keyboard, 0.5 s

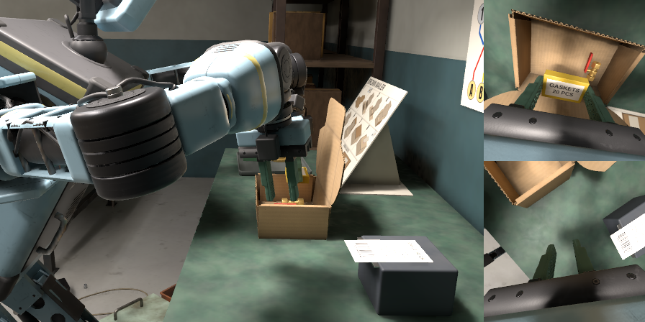R 71 257 752, 17 98 10, 93 -13 -35, 30. L 118 279 961, 15 99 0, 2 -1 100, 68. Base. Camera 1253, 0 26 97, 100 -1 0

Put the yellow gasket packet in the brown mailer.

L> a2 f64 s25 x9
